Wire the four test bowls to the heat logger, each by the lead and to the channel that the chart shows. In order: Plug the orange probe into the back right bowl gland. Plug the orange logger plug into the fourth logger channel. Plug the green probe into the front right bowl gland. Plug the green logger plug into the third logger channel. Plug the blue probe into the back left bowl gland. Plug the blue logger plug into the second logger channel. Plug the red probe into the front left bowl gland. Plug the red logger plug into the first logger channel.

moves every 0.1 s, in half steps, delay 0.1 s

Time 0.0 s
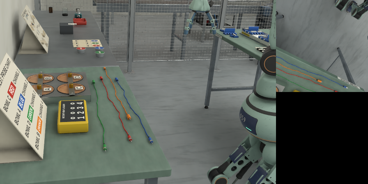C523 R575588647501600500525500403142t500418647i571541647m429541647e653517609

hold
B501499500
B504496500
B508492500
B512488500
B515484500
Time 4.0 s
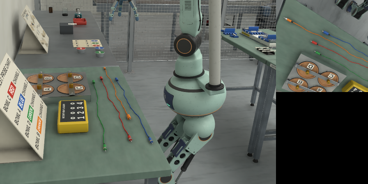C523 R484588706500600500524500403142t500419647i570540647m430540647e562517667

Rt500531507i479488505m521488505
Rt500532504i479488503m521488503
Rt500536497i479488501m521488501
Rt500537492i479488499m521488499
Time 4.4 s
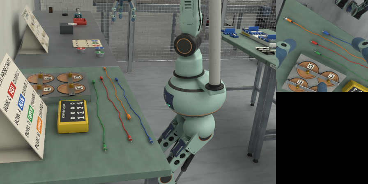C523 R484588706500600500524500403092t500451654i548528652m452528652e562517667

Rt500537486i479488497m521488497
Rt500534481i480488495m520488495
Rt500530477i485491496m515491496
Rt500525476
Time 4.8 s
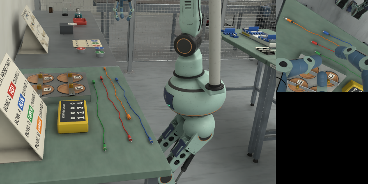C523 R484588706500600500524500403024t500496640i524514650m476514650e562516667

Rt500520478
R498502501t500515482i498499499m502499499
R486508512503500500500t500508485
R470516523507500502500
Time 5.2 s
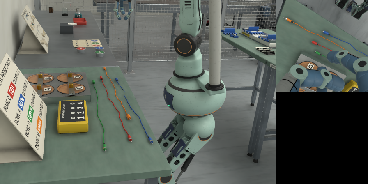C523 R484588706500600500524500403025t500525613i515509647m485509647e562517667

R446516541517500504500t500500495
R431520551528500508500t500499496
R440550544535500510500t500499496
R461584528536500508500
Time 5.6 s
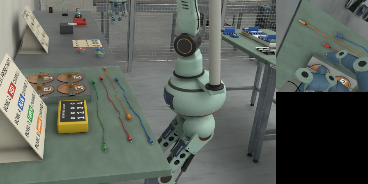C523 R474592714498599512524512404025t500528603i515508647m485508647e554517671

R476604518538502510500
R482608513538502510500
R487610509538500510500
R488608508536500511500t500500501
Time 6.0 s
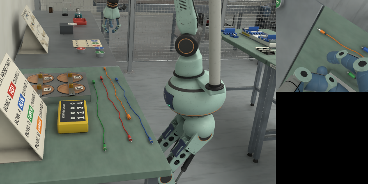C523 R467612720492592538522539410025t500528599i515508647m485508647e548519672

R489610509536500511500
R489608509536498511500t500500501
R488598508532498510500t500501502
R488582508525498508500
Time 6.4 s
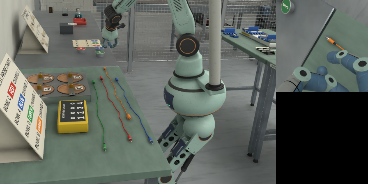C523 R464635722486578560519562424025t500528600i515508647m485508647e534524673

R492562509
R497542508
R500522506501500502500
hold
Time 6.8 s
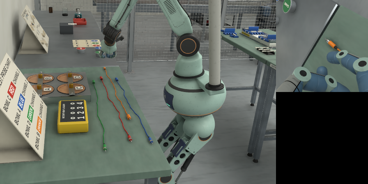C523 R463649724483571568517570431026t500529602i515508647m485508647e520531674

hold
hold
R499514511500498500500
R494532524
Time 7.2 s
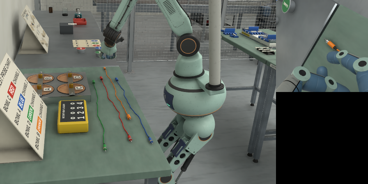C523 R463650724483571569517571431026t500529602i515508647m485508647e519531674

R490552535500498500500
R490566538500496500500
R492562531
R494548518
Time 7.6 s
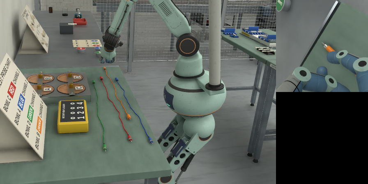C523 R461661731482571568518571432026t500529602i515508647m485508647e511538678

R498536510
R498528504
R498520501
R500514500
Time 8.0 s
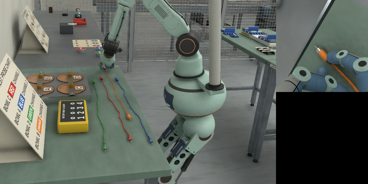C523 R460669733482571568519570431026t500529602i515508647m485508647e504544681

R500510500
R500508500
hold
R500502500
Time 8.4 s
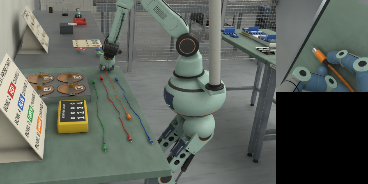C523 R460672733482571568519570432026t500529602i515508647m485508647e503546681

Ri501501500
Ri501502501m499502501
Ri501503501
R500504500i501504502m498503501
R500508500i501505502
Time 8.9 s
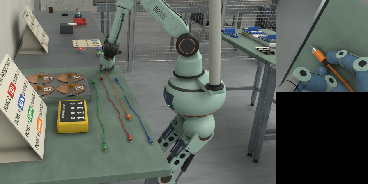C523 R460672733482571568519570432025t500529602i515508646m485508646e503546681

Ri502506502m498504501
R498508501500498500500i503508502m498506502
hold
R498508501500500500500
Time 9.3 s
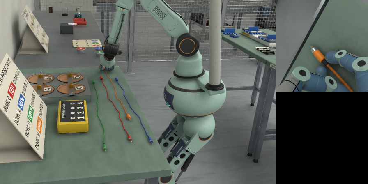C523 R460672733481571568519571432025t500529602i514507646m485507646e502546681

hold
hold
Ri491497499m509496499
Ri482492489m518491489
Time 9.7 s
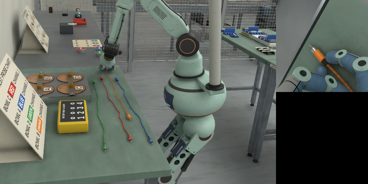C523 R460672733481570568519571432025t500529602i515507646m485507646e502546681

hold
Ri490497494m511496493
R500498500i491500496m509500496
hold
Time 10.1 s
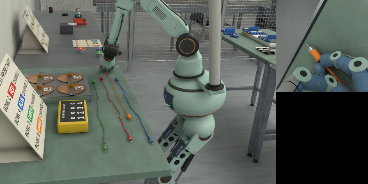C523 R460673734481571568519571432014t500529602i508501642m492500642e502547681

hold
hold
hold
Ri488496494m511497494
Rt500500499i482494487m518494487
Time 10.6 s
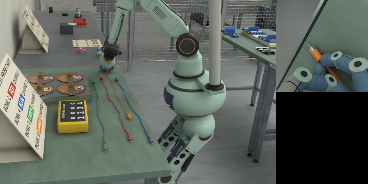C523 R460673733481571568519571432014t500529602i508502643m492501643e502547681

Rt500499498
Ri483496488m518496488
Ri483498490m518498490
Rt500500501
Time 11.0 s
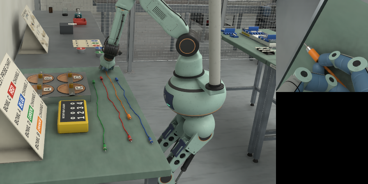C523 R460673733481571568519571432013t500528600i508499641m492498641e502547681

hold
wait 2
R500490497
R502476493
R501460489493502501500
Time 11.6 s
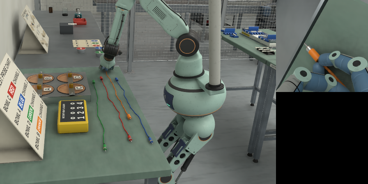C523 R460672733481571568519571432013t500528601i508499642m492498642e502546681

R498446486483506502500
R493426482473510502500
R485414476467512502500
R477408473463512503500
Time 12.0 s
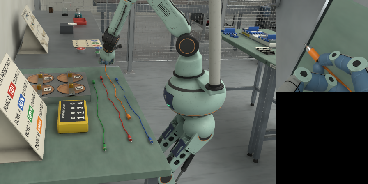C523 R460661730483578561515563424013t500528601i508499642m493498642e513536679

R468412469463510503500
R457418466461510504500
R448426458460512503500
R439440450462512501500
